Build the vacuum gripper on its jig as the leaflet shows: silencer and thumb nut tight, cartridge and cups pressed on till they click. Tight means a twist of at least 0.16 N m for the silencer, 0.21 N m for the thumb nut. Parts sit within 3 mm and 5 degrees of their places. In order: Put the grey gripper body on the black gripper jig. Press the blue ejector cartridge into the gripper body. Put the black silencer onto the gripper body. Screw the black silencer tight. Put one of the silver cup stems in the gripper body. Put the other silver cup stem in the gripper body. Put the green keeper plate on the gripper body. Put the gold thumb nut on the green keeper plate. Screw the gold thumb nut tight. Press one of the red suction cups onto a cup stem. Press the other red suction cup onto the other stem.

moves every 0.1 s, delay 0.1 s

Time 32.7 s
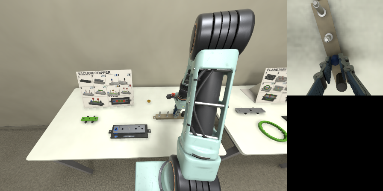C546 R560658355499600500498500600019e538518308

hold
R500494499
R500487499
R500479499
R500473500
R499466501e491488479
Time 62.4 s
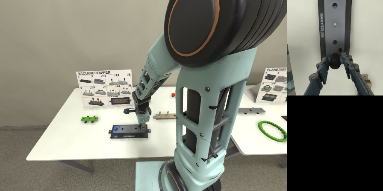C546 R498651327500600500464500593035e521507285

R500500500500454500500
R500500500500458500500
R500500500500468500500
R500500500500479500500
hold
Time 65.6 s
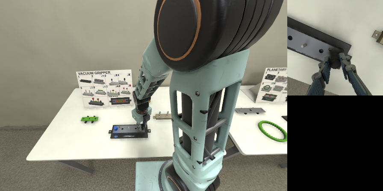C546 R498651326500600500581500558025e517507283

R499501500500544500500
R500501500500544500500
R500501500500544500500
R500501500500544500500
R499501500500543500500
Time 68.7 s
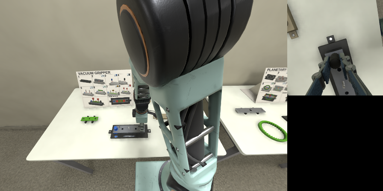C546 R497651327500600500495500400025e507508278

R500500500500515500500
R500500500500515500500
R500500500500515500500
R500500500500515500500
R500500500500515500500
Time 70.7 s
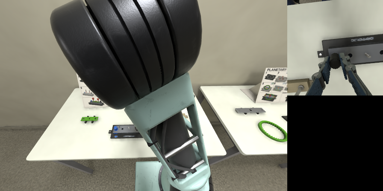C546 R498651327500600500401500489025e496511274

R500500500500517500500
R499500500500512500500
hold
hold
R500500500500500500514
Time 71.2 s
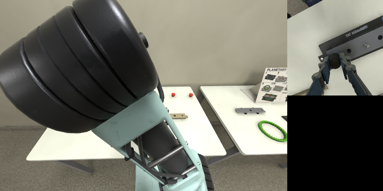C546 R498651327500600500401500515025e489514270

hold
hold
hold
hold
hold
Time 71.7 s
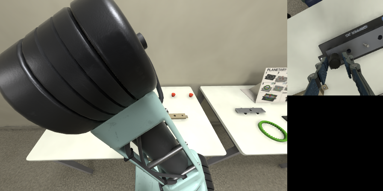C546 R498651327500600500401500515039e488514270

R500500500500494500500
R500500500500473500500
R501500500500451500500
R501500500500443500500
R500500500500441500500
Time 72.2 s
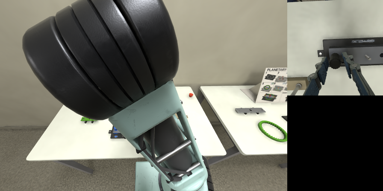C546 R498651327500600500406500465039e493512272

R499500500500441500500
R499500500500441500500
R500499500500442500500
R500499500500441499500
R500500500500442500500
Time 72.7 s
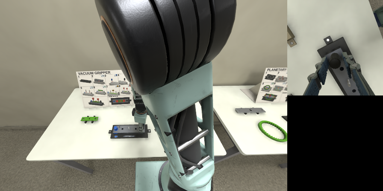C546 R497651327501600500491500400039e503509277

R500500500499442500500
R501500500499442500500
R500500500500442500500
R500500500500442500500
R500500500500448500500
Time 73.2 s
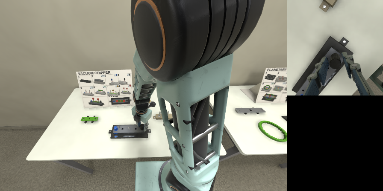C546 R497651326501600501585500448039e510508280

R500500500500468500500
hold
R500500500500499500500
hold
hold
R500500500500500500461
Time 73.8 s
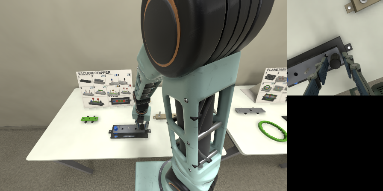C546 R497651327500600501599500485039e513507281

hold
hold
hold
hold
hold
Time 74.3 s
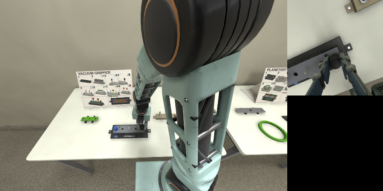C546 R497651327500600501599500485025e513507281

hold
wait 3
R500500500500504500500
R500500499500519500500
R500500499500533500500
R500500499500538500500
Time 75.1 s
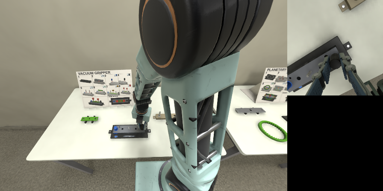C546 R497651326501600501594500466025e512507281

R500500500500539500500
R500500500500540500500
R500500500500540500500
R500500500500539500500
R499500500500539500500
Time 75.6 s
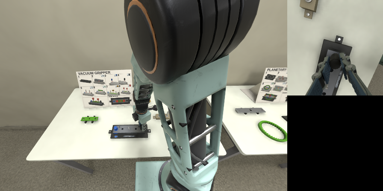C546 R498651326501600501553500415025e509508279

R499500500500539500500
R499500500500540500500
R499500500500539500500
R500500500500539500500
R500500500501538500500
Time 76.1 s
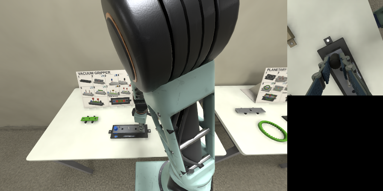C546 R498651326501600500473500404025e504509277

R500500500501538500500
R499500500500540500500
R499500500500540500500
R499500500501538500500
R500500500501538500500
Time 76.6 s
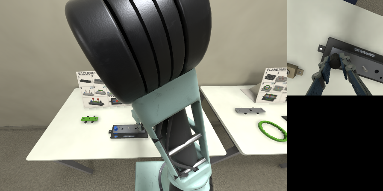C546 R498651326501600499415500447025e499510275

R500500500501540500500
R500500500500535500500
R500500500500527500500
R500500500500522500500
R500500500500513500500
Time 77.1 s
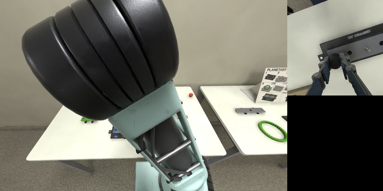C546 R498651326500600499400500508025e493512272

hold
hold
R500500500500500500515
hold
hold
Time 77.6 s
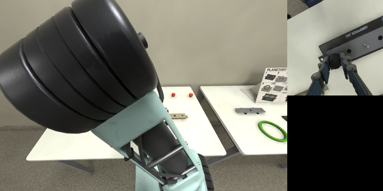C546 R498651326500600499401500516032e488514270

hold
hold
hold
R500500500500489500500
R500500500500465500500
R501500501500447500500
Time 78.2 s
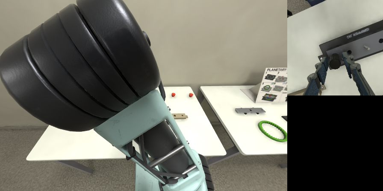C546 R498651326500600499400500502040e489514271

R500500501500442500500
R499500500500441500500
R499499500500440500500
R501499500500442500500
R500500501500442500500
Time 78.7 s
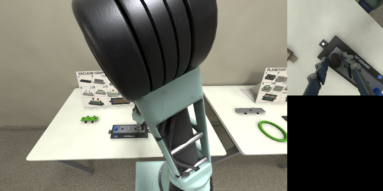C546 R497651327501600500454500411040e500510275

R500500500500441500500
R500500500500442500500
R500500500499441499500
R500500500500441499500
R500500500500441500500
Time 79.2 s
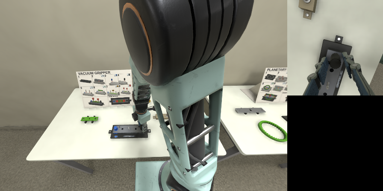C546 R497651327502600501560500420040e507508279

R501500500499441500500
R500500500499453500500
R500500500500475500500
hold
R500500499
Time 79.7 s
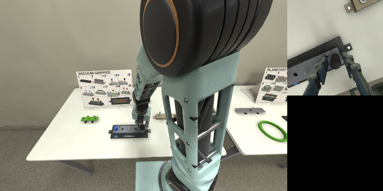C546 R498651326501600502599499485040e513507281

hold
hold
R500500500500500500460
hold
hold
hold
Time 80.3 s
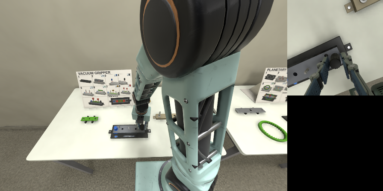C546 R497651326501600502599499485027e513507281

hold
hold
hold
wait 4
R500500500500508500500
R500500500500524500500
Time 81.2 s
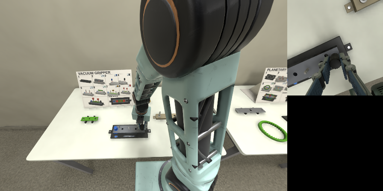C546 R497651326501600502599499485025e513507281

R500500500500535500500
R500500500500539500500
R500500500500540500500
R500500500500539500500
R500500500500538500500
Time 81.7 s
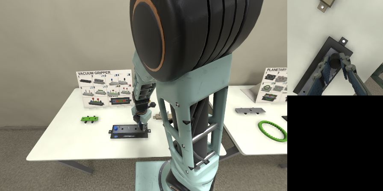C546 R497651326501600501572499430025e510508280

R500500500500540500500
R500500500501539500500
R500500500501538500500
R500500500500539500500
R500500500501539500500
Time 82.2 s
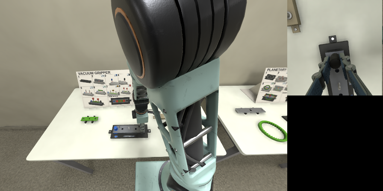C546 R497651326502600500506500400025e505509278

R500500500501539500500
R500500500500539500500
R500500500501539500500
R500500500501539500500
R500500500500539500500
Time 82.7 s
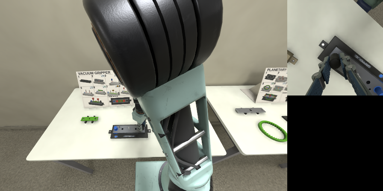C546 R498651326501600499436500423025e501510276

R500500500500539499500
R500500500500539499500
R500500500500538500500
R500500500500532500500
R500500500500526499500
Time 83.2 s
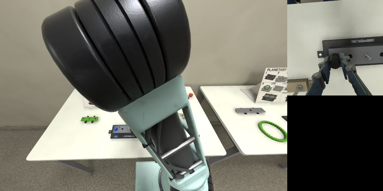C546 R498652326500600499401500486025e495512273

R500500500500520499500
R500500500500510500500
hold
hold
R500500500500500500515
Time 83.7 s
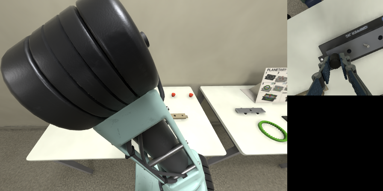C546 R498652326499600499401500516025e489514271

hold
hold
hold
hold
hold
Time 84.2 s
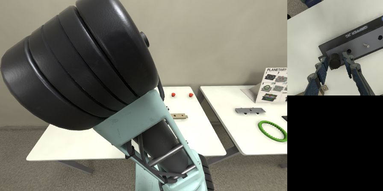C546 R498652326499600499401500516040e489514271

R501500500500491500500
R501500500500468500500
R500500500500449500500
R499500500500442500500
R499500500500440500500
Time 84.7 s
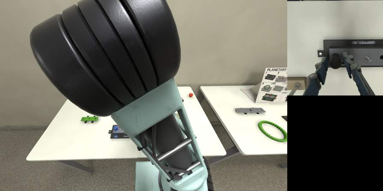C546 R498652327500600499407500463040e493512273

R500500500500440500500
R500499500500441500500
R500499500500442500500
R500500500500442500500
R500500500500441500500
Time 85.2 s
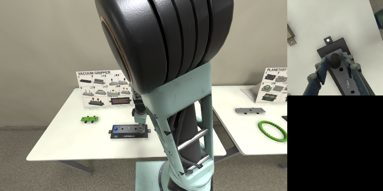C546 R497651326501600500495500400040e503509277

R500500500499442499500
R500500500499443499500
R500500500500441500500
R501500500500440501500
R500500500500450500500
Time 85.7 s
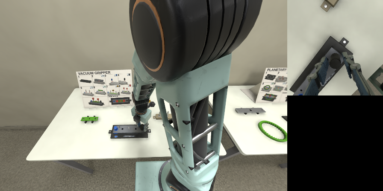C546 R497652326501600501587499451040e510508280

R500500500500474500500
R500500500500493500500
R500500500
hold
hold
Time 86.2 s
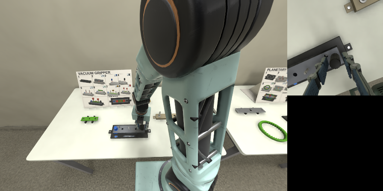C546 R497651326501600502599499485040e513507281

hold
R500500500500500500460
hold
hold
hold
hold
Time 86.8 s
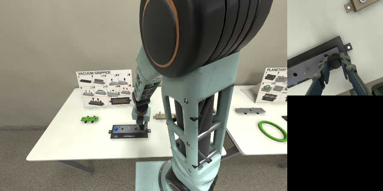C546 R497652326501600502599499484027e513507281

hold
hold
hold
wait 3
R500500500500506500500
R500500500500522500500
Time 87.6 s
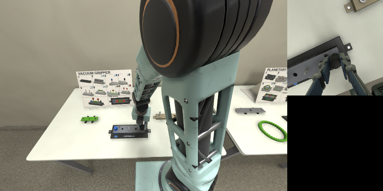C546 R497652326501600502599499483025e512507281

R500500500500534500500
R500500500500538500500
R500500500500539500500
R500500500500540500500
R500500500500539500500
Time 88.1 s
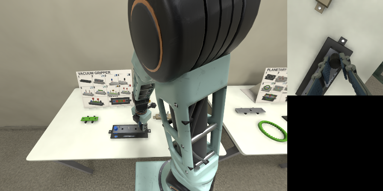C546 R497652326502600501573499432025e509508280

R500500500500539500500
R500500500500539500500
R500500500500539500500
R500500500500540500500
R500500500500539500500
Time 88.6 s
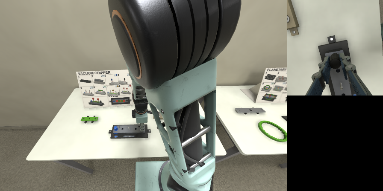C546 R497652326502600499499499400025e505509278

R500500500501538500500
R500500500501539500500
R500500500500539500500
R500500500500539500500
R500500500501539500500
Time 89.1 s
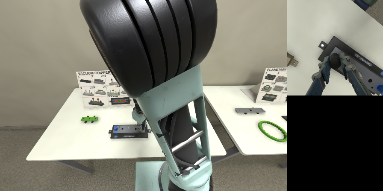C546 R498652327501600498432499427025e500510277

R500500500501539500500
R500500500500488500500
hold
hold
hold
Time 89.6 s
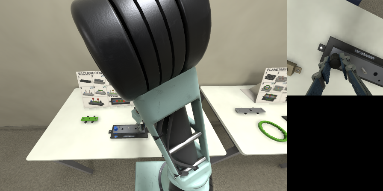C546 R498652327501600499423500436025e499510276

hold
R500500500500500500514
hold
hold
hold
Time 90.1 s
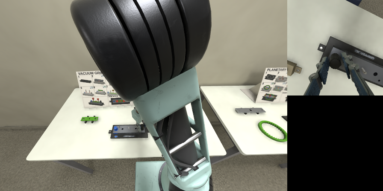C546 R498652327501600499423500436039e499510276

hold
hold
R500500500500491500500
R500500500500470500500
R500500500500452500500
R500500500500445500500
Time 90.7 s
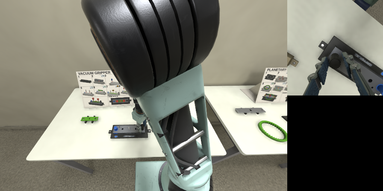C546 R498652327501600499446500416039e501510277

R500500500500446500500
R500500500500454500500
R500500499500476500500
R500500499500493500500
hold
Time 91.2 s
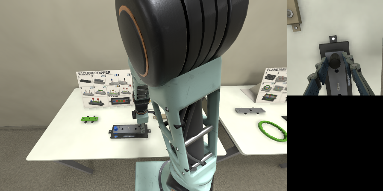C546 R497652326502600500517500402039e507508279

hold
hold
R500500500500501500461
hold
hold
hold
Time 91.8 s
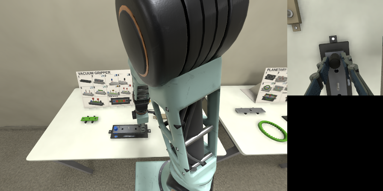C546 R497652326502600500517500401027e507508279

hold
hold
hold
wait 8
R500500500499501500500
R500500500499506500500
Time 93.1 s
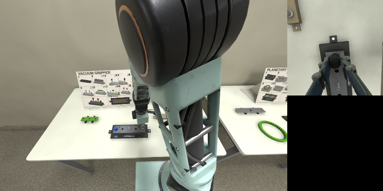C546 R497652326502600500517500401025e507508279

R500500500500510500500
R500500500500510500500
R500500500500507500500
R500500500500505500500
R500500500500505500500
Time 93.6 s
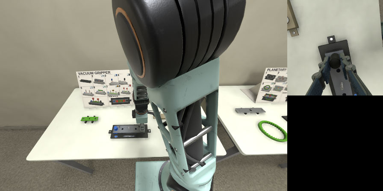C546 R497652326502600500504500400025e506508279

R500500500500499500500
hold
hold
hold
hold
R500500500500499500514
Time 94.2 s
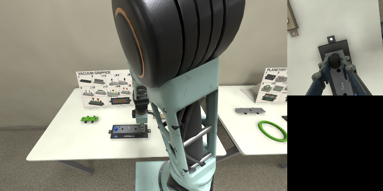C546 R497652327501600500504500400025e506508279

hold
hold
hold
hold
hold
R500497500500497500500
